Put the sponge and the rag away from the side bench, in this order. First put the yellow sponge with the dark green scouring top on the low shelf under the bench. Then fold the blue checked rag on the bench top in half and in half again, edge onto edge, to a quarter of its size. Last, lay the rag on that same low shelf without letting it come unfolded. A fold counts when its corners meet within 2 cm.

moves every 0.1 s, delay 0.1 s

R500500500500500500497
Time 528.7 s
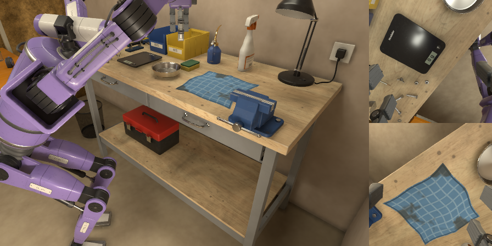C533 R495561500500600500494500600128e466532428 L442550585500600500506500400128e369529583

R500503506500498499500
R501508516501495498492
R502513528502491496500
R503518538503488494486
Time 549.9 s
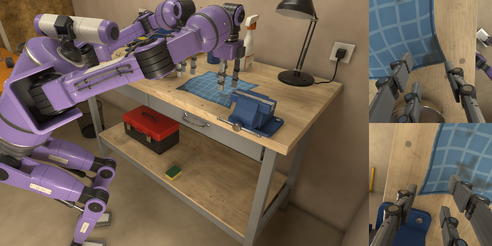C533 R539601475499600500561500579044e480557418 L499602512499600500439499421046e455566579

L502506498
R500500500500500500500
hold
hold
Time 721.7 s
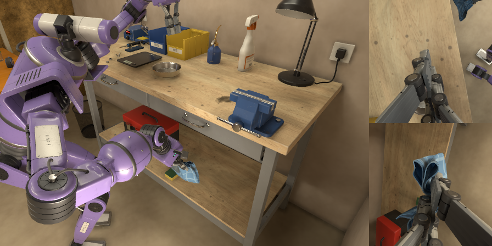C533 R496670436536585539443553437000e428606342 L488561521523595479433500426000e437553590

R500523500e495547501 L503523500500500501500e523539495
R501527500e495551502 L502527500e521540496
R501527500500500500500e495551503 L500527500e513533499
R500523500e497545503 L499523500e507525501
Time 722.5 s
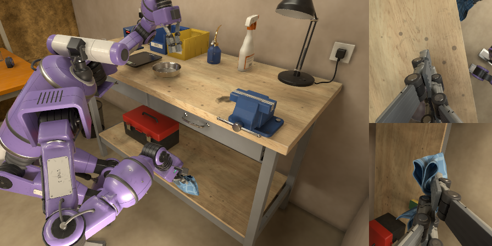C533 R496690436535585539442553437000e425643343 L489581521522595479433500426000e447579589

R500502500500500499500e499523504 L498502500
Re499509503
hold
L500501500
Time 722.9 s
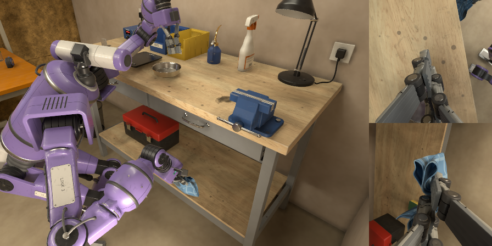C533 R495690436536585539443553437000e424654345 L488581521523595479433500426000e449582588

hold
hold
R500500500
L500500500500500499500
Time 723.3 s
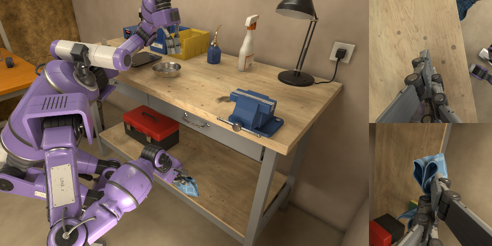C533 R496691436536585539443553437000e424654345 L488582521522595479433500426000e449582588

hold
hold
hold
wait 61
R503507508501500500500
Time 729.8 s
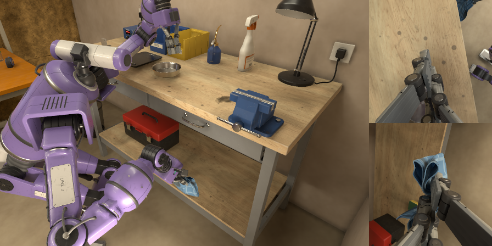C533 R496691436536585539443553437000e424654345 L488582521523595479433500426000e448582589

R507516516502500499500
R511524524502500498500
R514529529503500497500
R515531532503500497500
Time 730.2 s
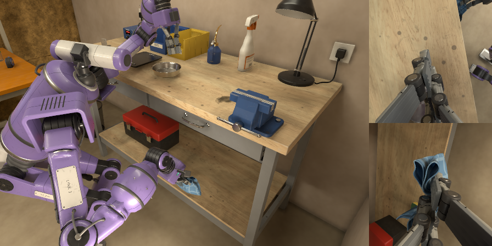C533 R499699444537583542444556439000e427661350 L488582521523595479433500426000e448582589

R514531532503500497500
R514531532504500496500
R514532532504500496500
R514532532503500497500
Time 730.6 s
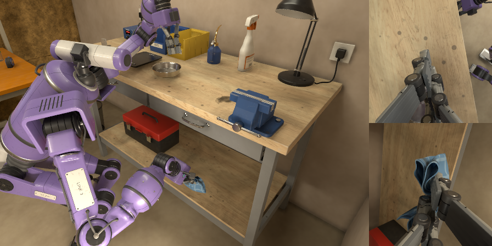C533 R506713458541579546447562442000e430676362 L488582521523595479433500426000e448582589

R514531532503500497500e504523528
R514531532504501497500e503521528
R515532531504501497500
R515531531504500496500
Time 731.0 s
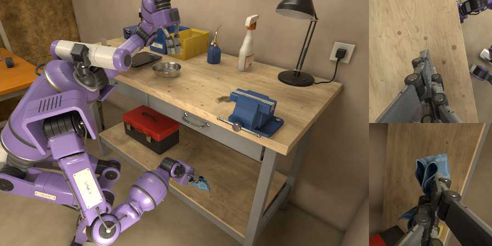C533 R512727473544575550449567445000e432687375 L488582521523595479433500426000e449582589

R515530532504500496500
R515528532504500496500
R515526532504501496500e504512531
R515523530504501496500
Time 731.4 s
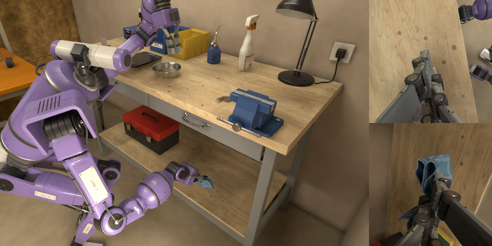C533 R519740487548569554454572449000e433695390 L488582521523595479433500426000e449582589

R516519530505500495500
R516518529505500495500
R516517529505501495500
R512521524505501495500
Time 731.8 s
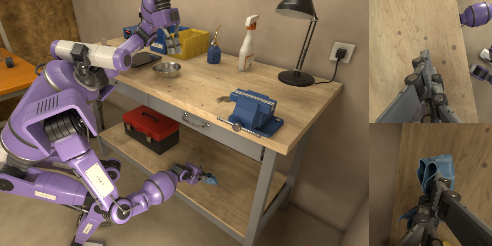C533 R526749501552561559459579454000e436698403 L488582521523595479433500426000e449582589

R507525517505500495500
R500526505504500496500
R495525495503501497500
R492525490503501498500
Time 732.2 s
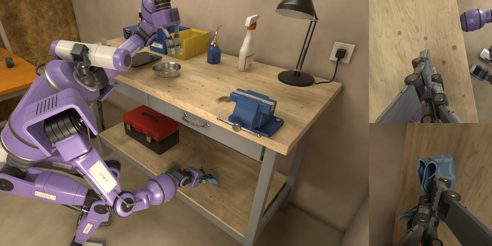C533 R528759507556554563464584460000e436700412 L488582521523595479433500426000e449582589

R491525489e493503498
R492524490502500499500e495502499
R493521492e501499499
R496518493e505497499
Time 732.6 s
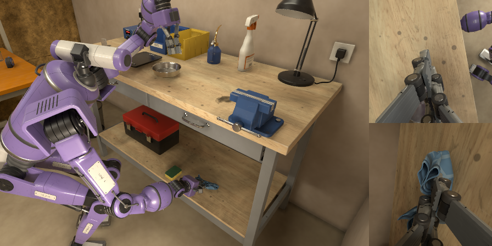C533 R524770503558550564466586463000e434701412 L488582521523595479433500426000e449582589

R497517495e507497501
R496517497500500500500
R497516497
R498513497
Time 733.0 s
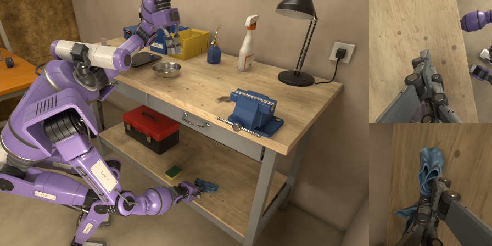C533 R523777501558550564466587463000e437700412 L488582521523595479433500426000e448582589

R498510497
R499505499
hold
hold
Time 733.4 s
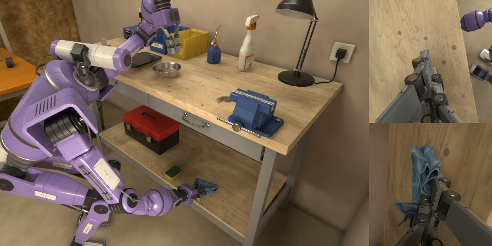C533 R522781500558550564466587463000e440698413 L488582521523595479433500426000e448582589

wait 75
R499501498
R497501496
R496501493
R496500492
